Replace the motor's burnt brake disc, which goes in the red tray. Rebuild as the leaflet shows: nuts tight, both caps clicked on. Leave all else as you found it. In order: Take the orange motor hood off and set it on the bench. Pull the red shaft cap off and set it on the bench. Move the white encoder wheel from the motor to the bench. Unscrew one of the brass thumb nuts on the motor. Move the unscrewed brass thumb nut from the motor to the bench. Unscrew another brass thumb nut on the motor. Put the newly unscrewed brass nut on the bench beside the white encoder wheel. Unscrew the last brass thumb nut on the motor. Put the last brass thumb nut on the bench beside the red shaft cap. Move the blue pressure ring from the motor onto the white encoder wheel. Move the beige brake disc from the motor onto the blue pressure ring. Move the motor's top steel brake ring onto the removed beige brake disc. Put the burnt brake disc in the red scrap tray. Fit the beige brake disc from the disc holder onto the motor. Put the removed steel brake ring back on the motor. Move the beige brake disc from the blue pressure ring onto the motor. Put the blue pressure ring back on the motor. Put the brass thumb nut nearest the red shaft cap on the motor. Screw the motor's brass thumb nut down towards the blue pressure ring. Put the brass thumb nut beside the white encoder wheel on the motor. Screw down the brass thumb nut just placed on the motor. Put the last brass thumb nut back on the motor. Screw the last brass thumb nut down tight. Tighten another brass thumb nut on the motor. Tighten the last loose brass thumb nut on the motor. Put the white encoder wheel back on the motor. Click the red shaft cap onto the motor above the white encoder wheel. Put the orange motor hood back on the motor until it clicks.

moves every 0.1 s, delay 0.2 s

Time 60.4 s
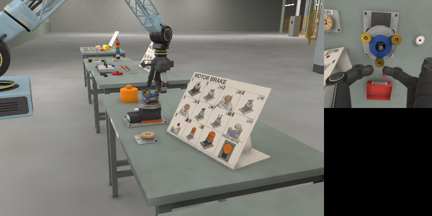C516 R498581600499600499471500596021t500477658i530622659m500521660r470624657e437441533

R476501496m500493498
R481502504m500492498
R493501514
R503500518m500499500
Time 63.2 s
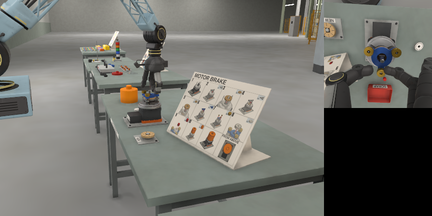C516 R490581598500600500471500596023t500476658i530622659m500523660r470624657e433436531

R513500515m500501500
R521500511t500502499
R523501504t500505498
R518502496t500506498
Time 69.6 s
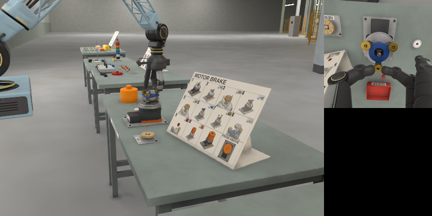C516 R493579600499600500471500596015t500480658i530605672m500518660r470600674e434438532

R500495500
R500492500
R500491500i500500499r500499500
R500492501
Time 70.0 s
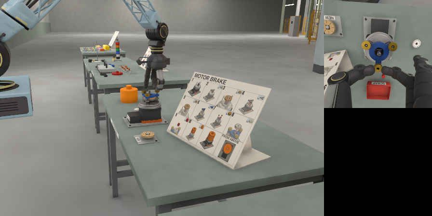C516 R494578600500600500471500596014t500480658i530602674m500518660r470596676e434437532

R500494501i500500499r500499500
R500496500i500495502
hold
Ri500494503
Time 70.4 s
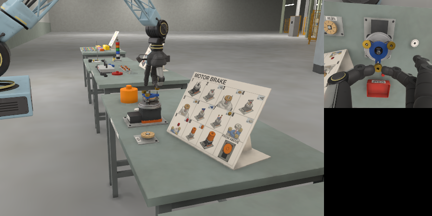C516 R494575601500600500471500596014t500480658i530601673m500518660r470594676e433436531

hold
R502498505
R506494515
R511499529
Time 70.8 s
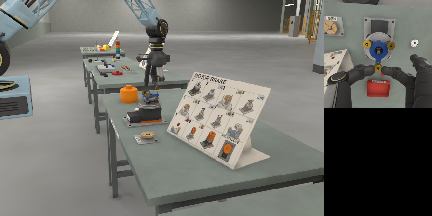C516 R494574601500600500471500596014t500480658i530595676m500518660r470594676e433436531

R517512543
R520532549
R519547548
R514558539
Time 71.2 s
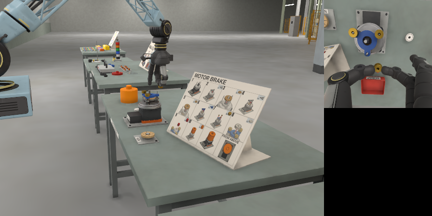C516 R499576614499600499471500596014t500480658i530595676m500518660r470594676e436442537

R510564529
R507562518
R504551509
R501537504
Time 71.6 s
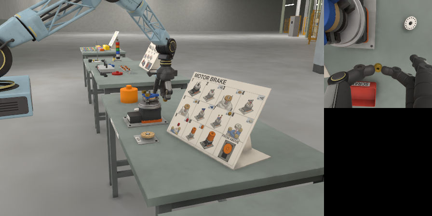C516 R505600628498600499471501596014t500480658i530595676m500518660r470594676e446464552

R501525501
R501515500
R501506500
hold
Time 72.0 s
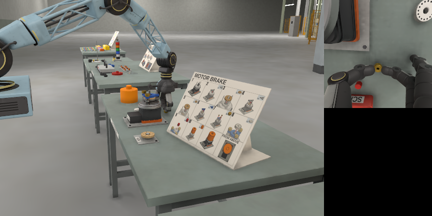C516 R506614630499600499471500596014t500480658i530595676m500518660r470595676e449475557

hold
R500503499t500513492m500479488
R500502499t500505498i500499500m500492497
Rt500499500i500499500m500500501r500499500
Ri500500501m500501500r500499500
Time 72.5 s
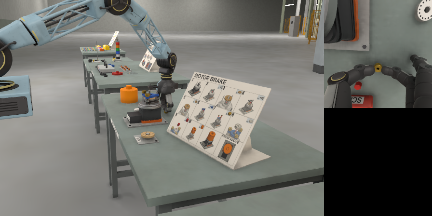C516 R506615630499600501471499596014t500480658i530596676m500518660r470595676e450475557

Rt500498500i500500501r500500501
Rt500498500m500502499r500500501
Rt500496500i500500499m500504500
Rt500495500i500504498m500505500r500506497
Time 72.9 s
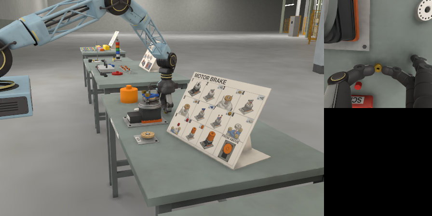C516 R506615630499600501471499596016t500480658i530597676m500519661r470596675e450475557

Ri500516490m500503500r500520488
Rt500498500i500518489r500523485
R499495501499502499500i500522484r500520486
R499481500499506499500i500515489r500512490
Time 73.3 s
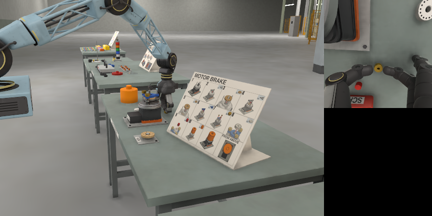C516 R506615630499600501471499596024t500475658i530602673m500523660r470603672e450476557

R499464500499515500500r500506495
R499448499500529500500i500504497
R498441498500540500500
R495440496500546500500
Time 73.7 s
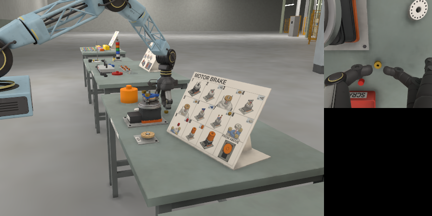C516 R506608630500600500481500598025t500475658i530623658m500523660r470623658e447471557

R493445494499548500500
R489449491499548501500
R484453487500548501500r500501500
R478457481500547500500
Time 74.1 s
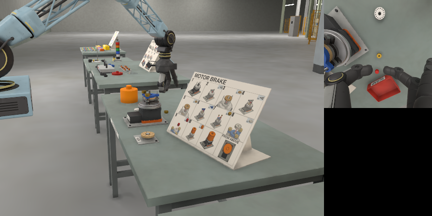C516 R503582628501600500549500587025t500475658i530625657m500523660r470624657e432452557

R471466474499547500500
R463481467499547501500
R459499462499544501500
R462516463500535500500
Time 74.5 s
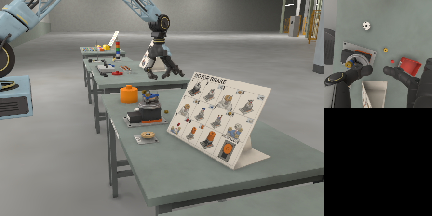C516 R495567622501600500590499544025t500475658i530625657m500523660r470624657e421439554

R469524470500524500500
R481524480499511501500
R490517489499503501500
R496509496
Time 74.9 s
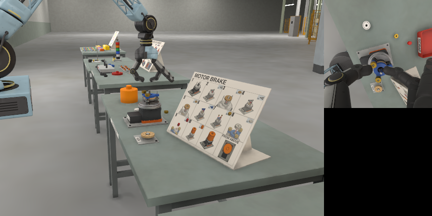C516 R480571608501600501600499494025t500475658i530625657m500523660r470624658e409429551

hold
hold
R500510500
R500518500
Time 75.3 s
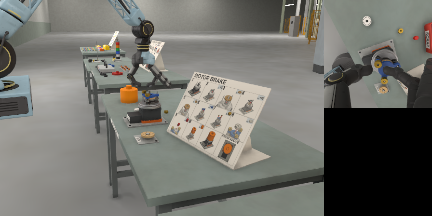C516 R477575605500600500600500491025t500475658i530625657m500523660r470624658e409430551

R500516500
hold
R500499499
hold
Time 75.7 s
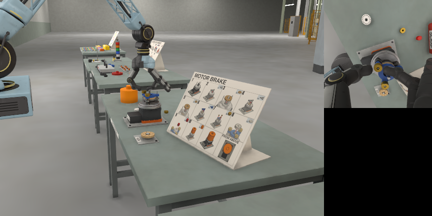C516 R477581605500600500600500491025t500475658i530625657m500523660r470624658e411432553

Rt500502500m500498500
Rt500505500m500495500
Rm500495500
Rt500504500m500495500
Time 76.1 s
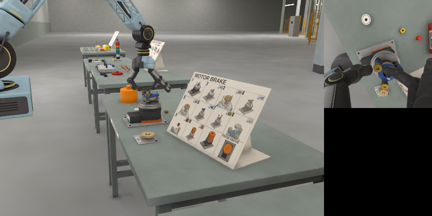C516 R477581605500600500600500491025t500475658i530625657m500523660r470624658e411432553

Rt500503500m500495500
Rt500503500m500495500
Rt500499499m500498499
Rt500506495i500498502m500487492r500499501
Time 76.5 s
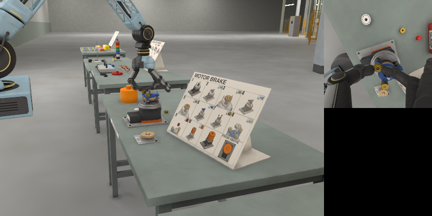C516 R477580605500600500600500491015t500479659i530625657m500518661r470624658e411432553

Rt500514491i500494505m500476484r500495504
Rt500519488i500491508m500469478r500492507
Ri500492507r500492507
Rt500520487i500492506m500468477r500492506
Ri500492506r500492506
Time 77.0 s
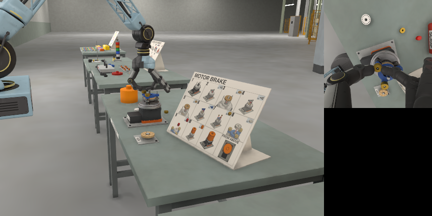C516 R478581605500600500600500491015t500479658i530620661m500517661r470619662e411432553

Ri500494504
Rr500499501
hold
hold
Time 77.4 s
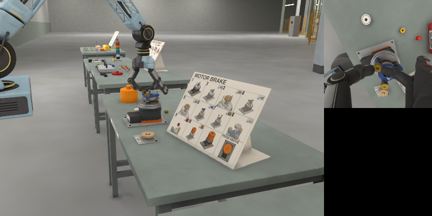C516 R477581605500600500600500491015t500480658i530609670m500518661r470609670e411432553

R500500500500497500500
R500500499500480500500
R499500499500461500500
R499500498500451500500
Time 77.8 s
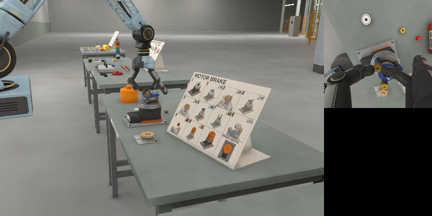C516 R477581605500600500600500495015t500480658i530604673m500518661r470609670e412432552

R499500498500449500500
R499500498500449500500
R500500498500449501500
R500500498500450501500
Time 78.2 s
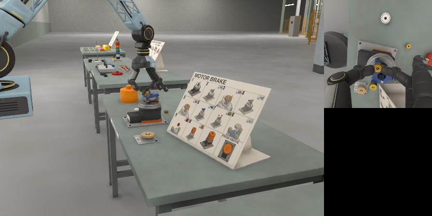C516 R477580605500600500581500559015t500480658i530604673m500518661r470609670e417431545

R500500498500450501500
R500500498500449500500
R500500498500453500500
R500500498500470500500
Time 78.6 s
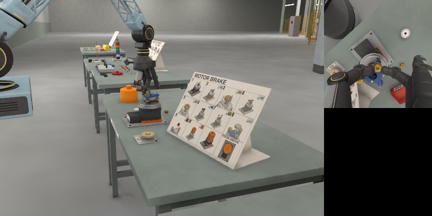C516 R477580605500600499531501595015t500480658i530604673m500518661r470609670e422432540

R500500498500488501500
hold
hold
Rt500515491i500503498m500474484r500499500
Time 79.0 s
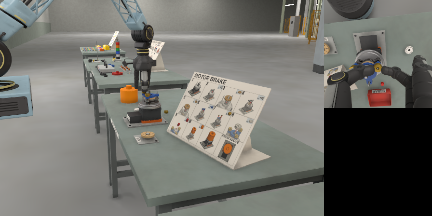C516 R477580605500600499485501599015t500480658i530604673m500518661r470609670e426433536

R500501498t500505497i500501499m500490495r500499500
Rt500499500i500501500m500500501r500501500
Rm500501500r500501500
Rt500498500r500500501
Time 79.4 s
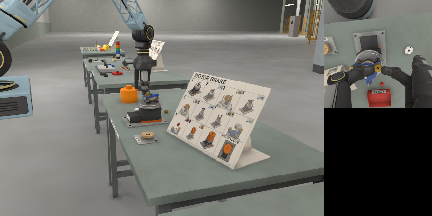C516 R477580605500600499485500599015t500480658i530602674m500518661r470607670e427433536

Ri500501499m500501500r500500501
Rt500496500i500502499m500503500r500502499
R500501499500503500500i500503498m500504500
R500501500500517500500i500502499m500504500
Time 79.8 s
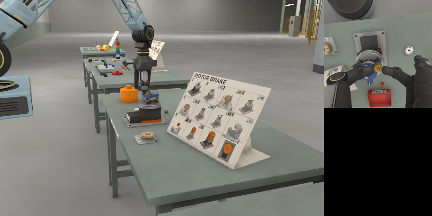C516 R477581604500600499486501599018t500478658i530604673m500519661r470608671e427433536

R501501500500532500500m500503500
R501500500500540499500i500505497m500501500r500503498
R500500500500542499500i500508494m500499499r500508494
R500500500500542500500t500501500i500514489r500508493
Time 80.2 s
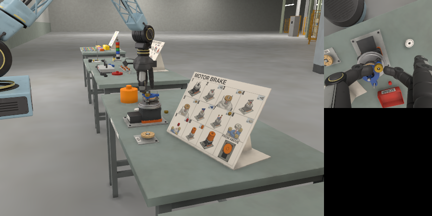C516 R477581604499600500516501599025t500476658i530606672m500524661r470610669e425433538

R499501501500539500500t500501500m500498499r500510492
R493501507500525500500r500505496
R487500513i500507495m500499500r500505496
R497499512i500506495r500505496
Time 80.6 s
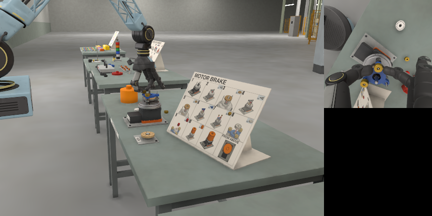C516 R477581604500600500567500575023t500476658i530613667m500522660r470618663e420432544

R512500506r500504496
R521500495i500507494
R521500487i500506494r500504496
R516502482t500506498
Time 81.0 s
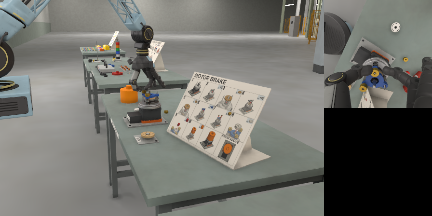C516 R476581609499600499569501573025t500473659i530619662m500522660r470621660e419433547

R506502482t500507498i500502498
R492501486
R483500492t500501500
R480500502r500505496
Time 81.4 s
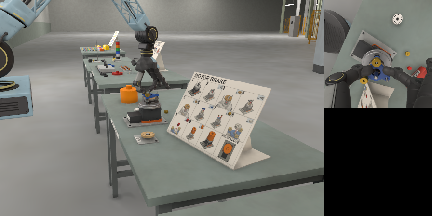C516 R481581602499600500569501573022t500476658i530624657m500522660r470622660e421433543

R481500512
R484501519m500494498r500503497
R494502520m500491498
R508501514m500492498r500499500
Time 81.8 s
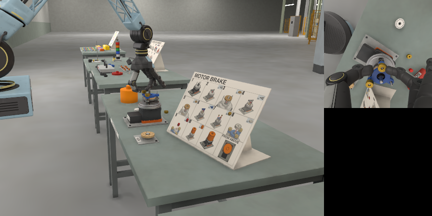C516 R474581605500600500569500572026t500477658i530625657m500526661r470625656e417430544

R516499507m500498500
R519499495m500501500
R520501487r500501500
R516502481t500505498r500500501
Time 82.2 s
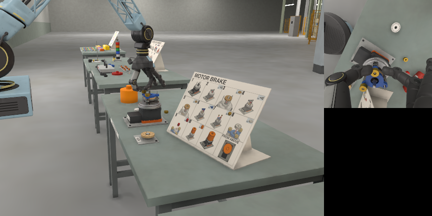C516 R476581609499600499569501573023t500473659i530625657m500520660r470624657e419433547

R506502481t500506498r500500501
R492501486t500505498
R483499493t500501500
R480499503r500501499
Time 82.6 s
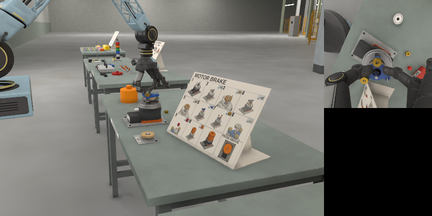C516 R481581601499600500569501573022t500476658i530625657m500522660r470625657e421433543

R480499513
R484501521m500493498
R494502520m500490497
R508502514m500493498
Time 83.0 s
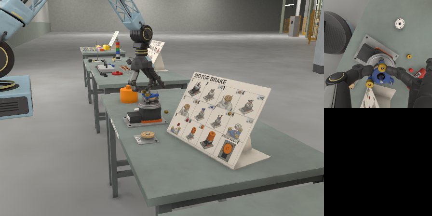C516 R474580604500600500569500572028t500477658i530625657m500528662r470623658e417430543

R517500507m500499500
R519500496
R520500487
R517502480t500505498
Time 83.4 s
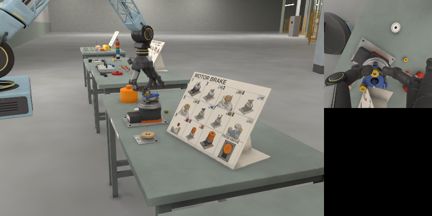C516 R476581609499600499569501573023t500473659i530625657m500520660r470623658e419433547

R507502480t500507498m500501500
R492502485t500505498
R483499493t500501499
R481499503
